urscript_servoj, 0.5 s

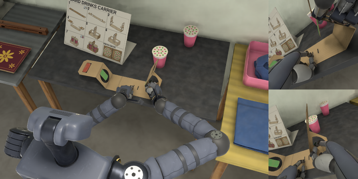R joints 89 50 -110 109 29 -27 143, 590 -83 897, 16 83 -54, 94 -30 -18, 0, tips 33 78 94, 28 110 121, 5 40 64, -10 37 59, -22 37 54. L joints 32 -1 -43 93 -17 -90 51, 583 3 799, 17 3 -99, -97 -20 -17, 0, tips 33 -78 94, 29 -110 121, 5 -40 64, -10 -38 59, -22 -38 55. Torso joints 622. Base. Camera -233 -377 2104, 55 23 -81, 33 -94 -4
servoj([1.5568, 0.8698, -1.9113, 1.9075, 0.5096, -0.4731, 2.4875]) # right
rq_move(255) # right
set_thumb([0.033, 0.078, 0.094]) # right
set_index([0.028, 0.110, 0.121]) # right
set_middle([0.005, 0.040, 0.064]) # right
set_ring([-0.010, 0.037, 0.059]) # right
set_little([-0.022, 0.037, 0.054]) # right
servoj([0.5557, -0.0258, -0.7519, 1.6315, -0.2942, -1.5655, 0.8978]) # left
rq_move(255) # left
set_thumb([0.033, -0.078, 0.094]) # left
set_index([0.029, -0.110, 0.121]) # left
set_middle([0.005, -0.040, 0.064]) # left
set_ring([-0.010, -0.038, 0.059]) # left
set_little([-0.022, -0.038, 0.055]) # left
set_torso([0.622])
set_base([0.000, 0.000, 0.0000])

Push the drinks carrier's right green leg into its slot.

servoj([1.7889, 0.6549, -2.0994, 1.8595, 0.8222, -0.6528, 2.2404]) # right
set_index([0.030, 0.110, 0.121]) # right
set_little([-0.022, 0.038, 0.054]) # right
servoj([0.5576, -0.0273, -0.7498, 1.6263, -0.2858, -1.5709, 0.8927]) # left
set_thumb([0.033, -0.078, 0.095]) # left
set_index([0.029, -0.106, 0.123]) # left
set_ring([-0.010, -0.037, 0.059]) # left
set_torso([0.620])
set_base([0.000, 0.000, 0.0003])
